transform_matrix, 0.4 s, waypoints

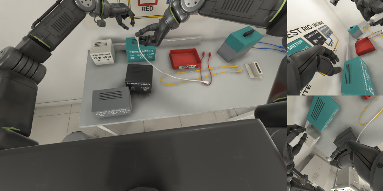R 504 -36 269, 5 99 -13, 0 -13 -99, 3, tips 12 31 105, 20 46 105, 5 47 105, -8 36 47, -18 35 43. L 642 -4 228, 16 -36 -92, -37 84 -39, 16, tips 13 -25 104, 20 -53 105, 5 -53 105, -8 -34 55, -18 -33 50. Base. Head -7 64. Camera 116 -8 559, 43 -5 -90, -12 -99 0
right matrix: 0.999 -0.005 0.054 0.504 -0.054 -0.126 0.991 -0.036 0.002 -0.992 -0.126 0.269; gripper: 0.003; thumb: 0.012 0.031 0.105; index: 0.020 0.046 0.105; middle: 0.005 0.047 0.105; ring: -0.008 0.036 0.047; little: -0.018 0.035 0.043
left matrix: -0.917 -0.368 0.156 0.642 -0.399 0.845 -0.357 -0.004 0.000 -0.389 -0.921 0.228; gripper: 0.016; thumb: 0.013 -0.025 0.104; index: 0.020 -0.053 0.105; middle: 0.005 -0.053 0.105; ring: -0.008 -0.034 0.055; little: -0.018 -0.033 0.050
base: 0.000 0.000 0.000
head: -0.120 1.121

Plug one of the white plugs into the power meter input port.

right matrix: 0.994 -0.111 0.009 0.492 -0.016 -0.062 0.998 0.037 -0.110 -0.992 -0.063 0.222; gripper: 0.000; thumb: 0.015 0.052 0.096; index: 0.017 0.035 0.100; middle: 0.004 0.039 0.101; ring: -0.008 0.036 0.046; little: -0.018 0.034 0.043
left matrix: -0.917 -0.367 0.156 0.642 -0.399 0.845 -0.357 -0.004 0.000 -0.389 -0.921 0.228; middle: 0.005 -0.054 0.105; ring: -0.008 -0.034 0.056; little: -0.017 -0.033 0.050
